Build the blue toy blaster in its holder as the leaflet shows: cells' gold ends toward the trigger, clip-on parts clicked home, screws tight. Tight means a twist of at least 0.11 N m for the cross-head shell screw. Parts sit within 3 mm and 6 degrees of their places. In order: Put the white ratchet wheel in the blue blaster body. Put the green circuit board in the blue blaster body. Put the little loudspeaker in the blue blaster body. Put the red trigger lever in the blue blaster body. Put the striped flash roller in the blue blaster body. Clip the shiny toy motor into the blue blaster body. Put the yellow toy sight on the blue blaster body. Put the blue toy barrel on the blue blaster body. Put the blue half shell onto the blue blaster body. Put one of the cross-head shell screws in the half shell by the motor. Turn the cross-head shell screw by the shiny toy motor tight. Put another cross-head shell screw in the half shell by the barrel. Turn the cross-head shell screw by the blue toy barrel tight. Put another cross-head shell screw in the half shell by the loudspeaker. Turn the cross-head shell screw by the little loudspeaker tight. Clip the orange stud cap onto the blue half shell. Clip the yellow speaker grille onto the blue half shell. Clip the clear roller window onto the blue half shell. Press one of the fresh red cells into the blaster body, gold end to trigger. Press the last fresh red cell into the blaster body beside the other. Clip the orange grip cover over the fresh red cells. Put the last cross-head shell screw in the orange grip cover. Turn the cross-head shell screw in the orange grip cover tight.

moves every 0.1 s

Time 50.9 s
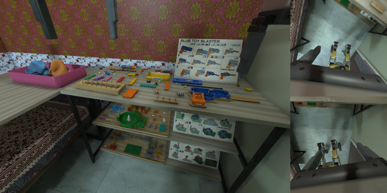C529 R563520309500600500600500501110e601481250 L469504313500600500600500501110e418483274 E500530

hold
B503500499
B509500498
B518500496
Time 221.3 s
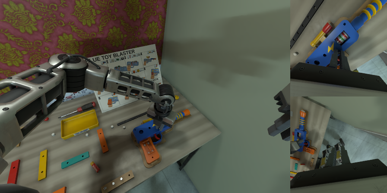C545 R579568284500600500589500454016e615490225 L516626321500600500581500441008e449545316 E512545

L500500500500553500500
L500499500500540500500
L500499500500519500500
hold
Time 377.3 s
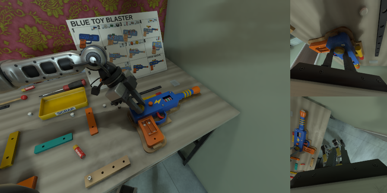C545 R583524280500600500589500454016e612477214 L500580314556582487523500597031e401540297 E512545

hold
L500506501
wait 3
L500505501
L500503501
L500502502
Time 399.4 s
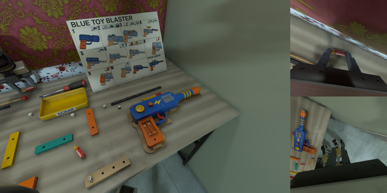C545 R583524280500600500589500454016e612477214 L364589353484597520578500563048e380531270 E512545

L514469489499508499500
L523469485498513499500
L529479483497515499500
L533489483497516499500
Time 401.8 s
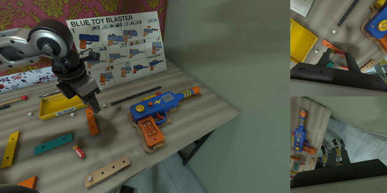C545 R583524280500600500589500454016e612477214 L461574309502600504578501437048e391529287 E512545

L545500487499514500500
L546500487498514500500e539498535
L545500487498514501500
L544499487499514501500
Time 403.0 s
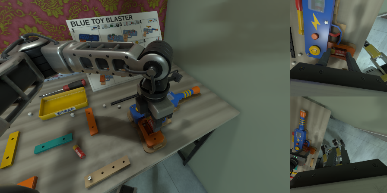C545 R583524280500600500589500454016e611477214 L508581299500600500545500411048e438532314 E512545

L500500500
hold
hold
L500501500
L500501499
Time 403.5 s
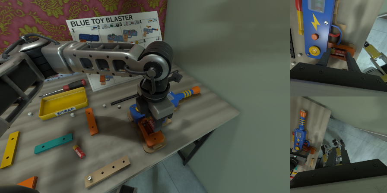C545 R583524280500600500589500454016e612477214 L508581299500600500545500411048e438532314 E512545

L500502499
L500504499
L500504500
L500503500
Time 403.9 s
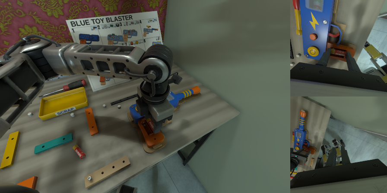C545 R583524280500600500589500454016e612477214 L508582299500600500545500411048e438533314 E512545

L500503500
L500504500
hold
L500502500
hold
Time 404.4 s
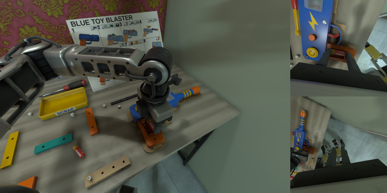C545 R583524280500600500589500454016e612477214 L508584299500600500545500411048e438534313 E512545

hold
hold
L499500500
L499499500
hold
L500499500
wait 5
L500499500
hold
hold
hold
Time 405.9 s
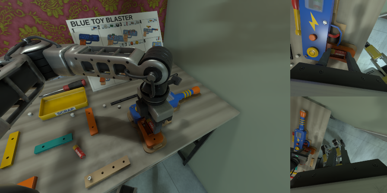C545 R583524280500600500589500454016e612477214 L508583299500600500545500411048e438533313 E512545

L500500500500500500514
L500500500500500500505
hold
hold
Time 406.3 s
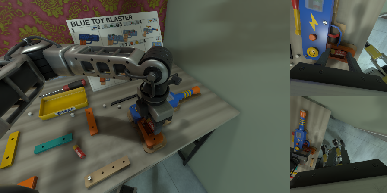C545 R583524280500600500589500454016e612477214 L508583299500600500545500411053e438533313 E512545

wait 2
L500498501
L500496501
L500495500
L500495500
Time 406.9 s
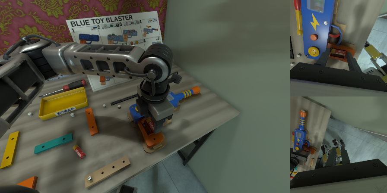C545 R583524280500600500589500454016e612477214 L508582299500600500545500411053e438533314 E512545

hold
L500499500
hold
hold
L500500500500500500496
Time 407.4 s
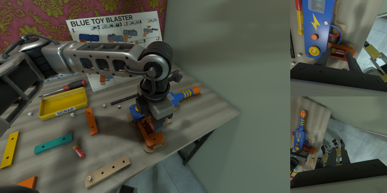C545 R583524280500600500589500454016e612477214 L508581299500600500545500411053e438532314 E512545

hold
L500500500500500500496
hold
L499500500500500500496
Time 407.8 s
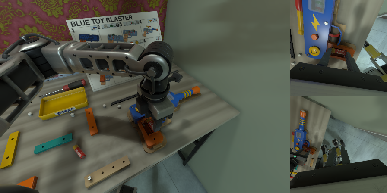C545 R583524280500600500589500454016e612477214 L508581299500600500545500411045e438532314 E512545

hold
L500500500500500500496
hold
L500500500500500500496
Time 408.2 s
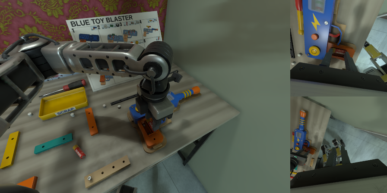C545 R583524280500600500589500454016e612477214 L508581299500600500545500411037e438532314 E512545

hold
L500500500500500500496
hold
L500500500500500500496
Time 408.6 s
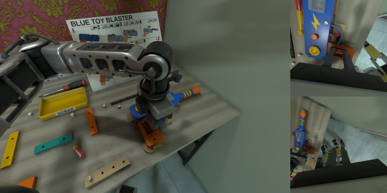C545 R583524280500600500589500454016e612477214 L508581299500600500545500411029e438532314 E512545

hold
L500500500500500500497
hold
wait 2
L500501500
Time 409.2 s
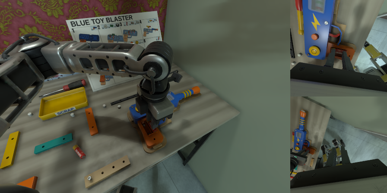C545 R583524280500600500589500454016e612477214 L508581299500600500545500411022e438532314 E512545

L500502500
L500503500
L500503500
L500503500
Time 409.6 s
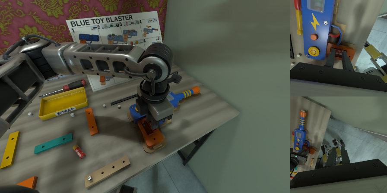C545 R583524280500600500589500454016e612477214 L508582299500600500545500411022e438533314 E512545

L500503500
L499504500
L499504500
L500505500
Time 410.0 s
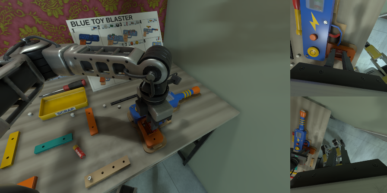C545 R583524280500600500589500454016e612477214 L508583299500600500545500411022e437533313 E512545

L500505500
L500504500
hold
L500504500
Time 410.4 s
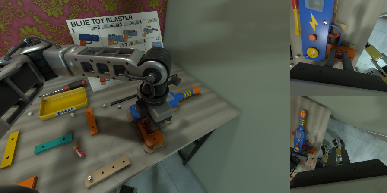C545 R583524280500600500589500454016e612477214 L508584299500600500545500411022e437534314 E512545

hold
hold
L499495500
L496487499
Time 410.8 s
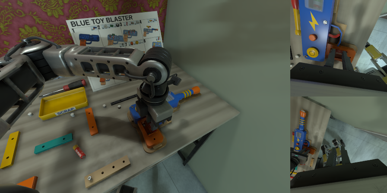C545 R583524280500600500589500454016e612477214 L508583299500600500545500411022e437533313 E512545

L488481497500500500500
L479481495
L480485496
L487490497
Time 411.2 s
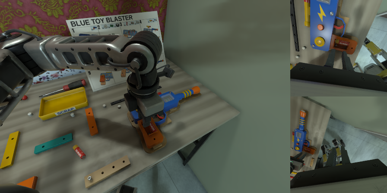C545 R583524280500600500589500454016e612477214 L501575297500600500545500411022e431530312 E512545

L494495498
hold
L500500500
hold
L500500500500499500540
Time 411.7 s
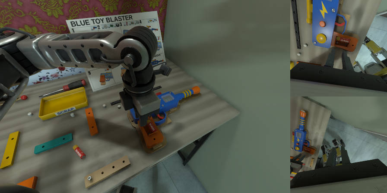C545 R583524280500600500589500454016e612477214 L499574297500600500545500411022e429529312 E512545

L499500500500495500500
L498500500500491500500
L496499499500487500500e496495499
L495499498500484500500
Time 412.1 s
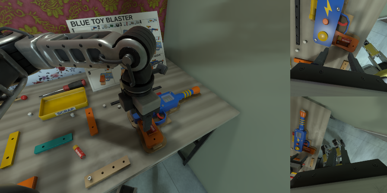C545 R583524280500600500589500454016e612477214 L498574297500600500556500417062e428528312 E512545

L495500498500483500500
L495500498500482500500
L494500498500482500500
L494500498500483500500
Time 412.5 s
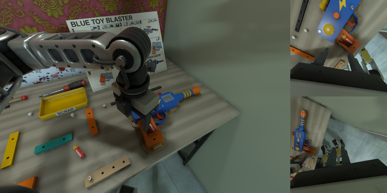C545 R583524280500600500589500454016e612477214 L496574296500600500576500435062e426528311 E512545

L495500499500483500500
L495500499500483500500
L494500499500483500500
L494500499500482500500
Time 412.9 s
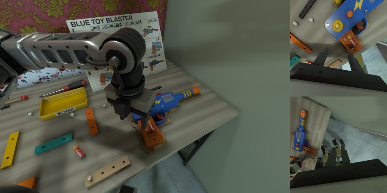C545 R583524280500600500589500454016e612477214 L493574295500600500590500457062e423528310 E512545

L494499499500482500500
L494499499500483500500
L494500498500483500500
L494501498500483500500
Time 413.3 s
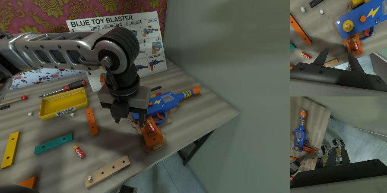C545 R583524280500600500589500454016e612477214 L491574295500600500599500483062e421528309 E512545

L495500498500483500500
L495500499500482500500
L495500499500482500500e494496498
Re500500500 L495501499499483500500e494496497
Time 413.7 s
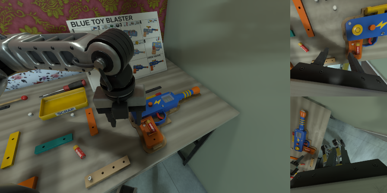C545 R583524280500600500589500454016e612477214 L488574294500600500599500511062e418527308 E512545

L495501499500483500500
L494500499500483500500
L495499498500487500500
L497500499500492500500
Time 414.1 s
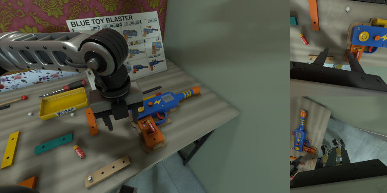C545 R583524280500600500589500454016e612477214 L486574293500600500594500534062e416526307 E512545

L499500500500496500500
hold
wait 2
L500500501
L500500502 B498500500
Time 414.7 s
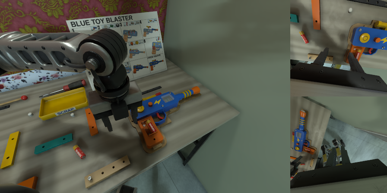C545 R583524280500600500589500454016e612477214 L486574293500600500593500537062e415526307 E512545

L501500503 B497500500
L501500504 B496500500
L501500506 B494500500
L501500507 B493500500
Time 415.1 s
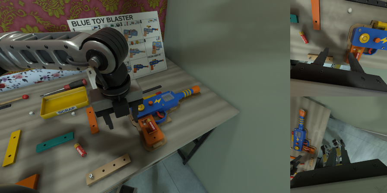C545 R579528280500600500589500454016e608481214 L482578295500600500593500538062e411531306 E512545

L501500507 B492500500
L502500508 B491500500
L502500509 B490500500
L503500511 B489500500
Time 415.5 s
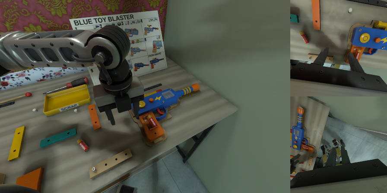C544 R586526285500600500589500455016e615479219 L489576303500600500592500538062e418529310 E512545

L503500512 B489500500
L503500512 B488500500
L503500513 B487500500
L503500514 B486500500
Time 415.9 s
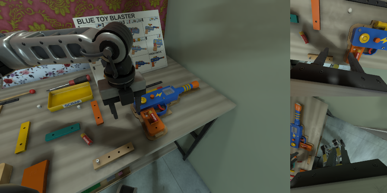C545 R581531285500600500589500455016e611484220 L487581309500600500592500538062e415534311 E512545

L503500515 B485500500
L503500515 B484500500
L503500515 B484500500
L503500516 B484500500
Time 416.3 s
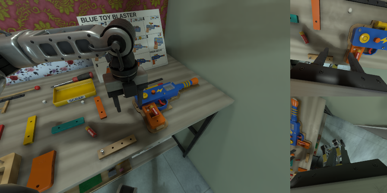C545 R582526286500600500589500454016e611479221 L489576317500600500593500538062e417529313 E512545

L504500516 B484500500
L504500516 B483500500
L504500516 B483500500
L503500517 B483500500
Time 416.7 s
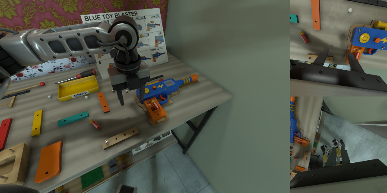C545 R581528284500600500589500454016e610481218 L490578322500600500593500537062e419531313 E512545

L503500517 B484500500
L503500516 B484500500
L504500516 B484500500
L504500515 B484500500
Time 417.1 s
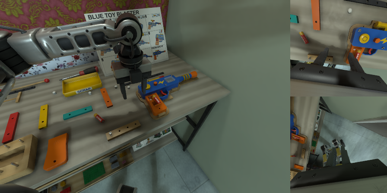C545 R583528285500600500589500455016e612481219 L492578330500600500593500538062e422531313 E512545

L503500515 B484500500
L503500515 B485500500
L503500514 B486500500
L503500513 B487500499
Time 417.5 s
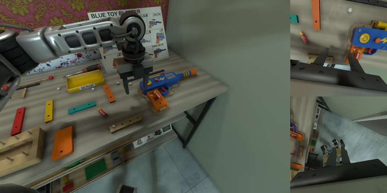C545 R581529284500600500589500454016e610482218 L493579336500600500593500537062e424532315 E512545

L502500513 B487500499
L502499512 B488500500
L503500510 B489500501
L503500509 B490500500
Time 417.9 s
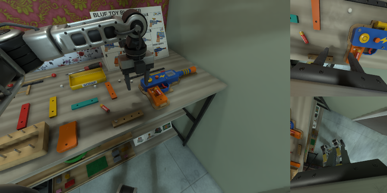C545 R584530287500600500589500455016e613483221 L496580343500600500593500538062e429533317 E512545

L502500509 B491500500
L501500508 B492500500
L501500507 B493500500
L501500505 B495500500
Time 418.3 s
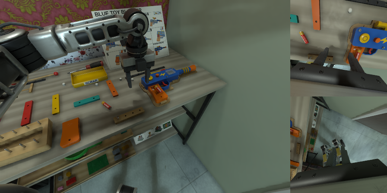C544 R581521287500600500589500454016e610474221 L494571347500600500593500537062e428524319 E512545

L501500504 B496500500
L501500504 B497500500
hold
hold
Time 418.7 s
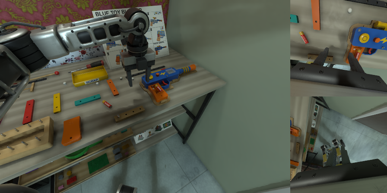C545 R580528283500600500589500454016e608481217 L494578345500600500593500537062e428531316 E512545

hold
L497501499500495500500
L494501498500490500500
L492502497500486500500
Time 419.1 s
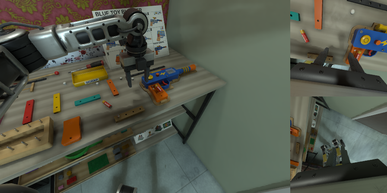C545 R580525284500600500589500454016e608478218 L491575345500600500590500544062e426528315 E512545

L491501496500484500500
L490501496500483500500
L489501496500482500500
L489502495500482500500
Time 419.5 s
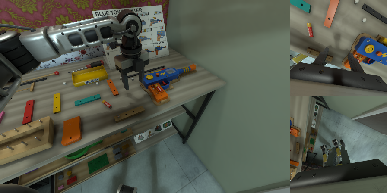C545 R580525284500600500589500454016e608478218 L487576343500600500575500566062e422529314 E512545

L489502495500482500500
L490502496500482500500
L490501496499482500500
L489501496499482500500
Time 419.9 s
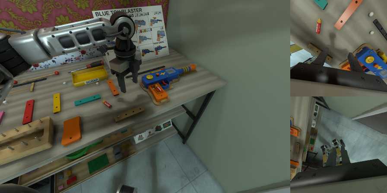C545 R580525284500600500589500454016e608478218 L483576342500600500554500584062e417529312 E512545

L489502496500482500500
L489502496500482500500
L489501495500483500500
L489501495500482500500
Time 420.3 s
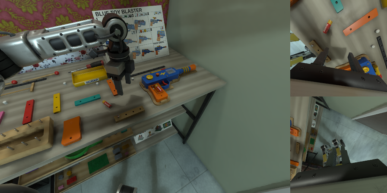C545 R580525284500600500589500454016e608478218 L478577340500600500529500596062e412530310 E512545

L489502496500482500500
L489502496500482500500
L490501496500482500500
L490501496500483500500
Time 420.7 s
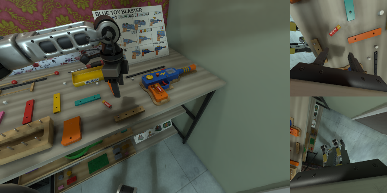C545 R580525284500600500589500454016e608478218 L473578338500600500501500600062e408530308 E512545

L489501496499483500500
L489502496499482500500
L489502495500482501500
L489502495500482501500
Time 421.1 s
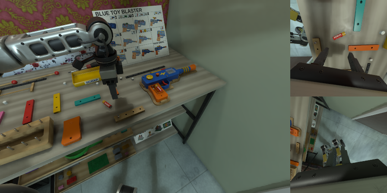C545 R580525284500600500589500454016e608478218 L468578336500600500474500597062e403531305 E512545

L489502496500482500500
L490504496500482500500
L491507496500482500500e490499493
L491511496500483500500
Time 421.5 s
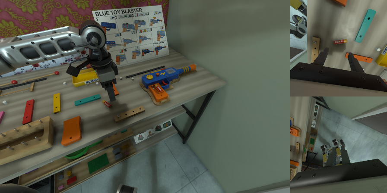C545 R580525284500600500589500454016e608478218 L464580334500600500449500586062e399531302 E512545

L491513496500483500500
L492514496500482500500
L492513496500483500500
L494510496500487500500
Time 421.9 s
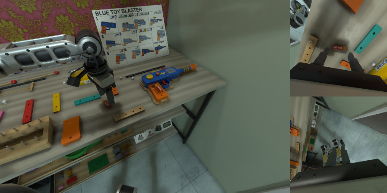C545 R580524284500600500589500454016e608478218 L460585332500600500428500569062e396532299 E512545

L496507497500491500500
hold
hold
hold
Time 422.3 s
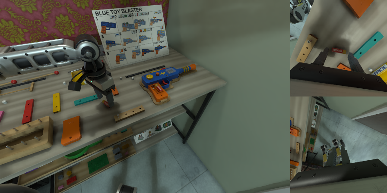C545 R580524284500600500589500454016e608478218 L459587331500600500422500563062e395533298 E512545

L500502501
L500504501
L499506501
L499506501
